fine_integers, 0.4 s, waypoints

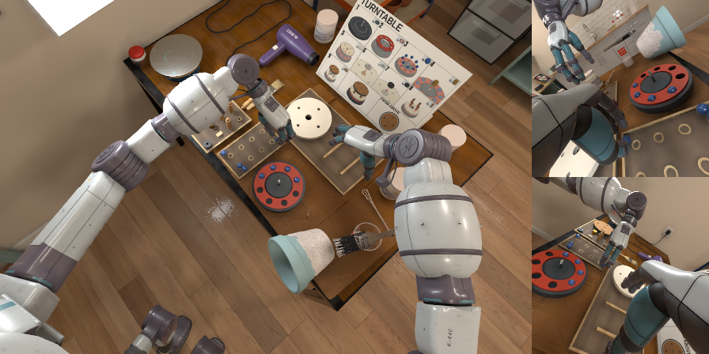R 899 -215 904, 1 0 -100, 38 92 0, 119, tips 21 -14 151, 30 130 153, 6 130 154. L 903 32 804, -2 -14 -99, 13 98 -14, 22, tips 21 -37 153, 34 -79 155, 9 -79 155. Base. Camera 481 -184 1695, 29 18 -94, 51 -86 -1
89948,-21477,90351,6074,30764,-15,11900,2107,-1396,15134,2990,12999,15335,607,13038,15412,90273,3224,80413,-2049,-31205,2188,2192,2144,-3664,15274,3358,-7875,15474,915,-7918,15451,0,0,0

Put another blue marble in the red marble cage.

89944,-21478,90346,6074,30764,-15,11900,2186,-1400,15153,2990,13021,15383,605,13018,15414,90270,3231,79902,-2035,-31209,2176,2213,2162,-3650,15274,3402,-7909,15442,915,-7911,15454,0,9,1
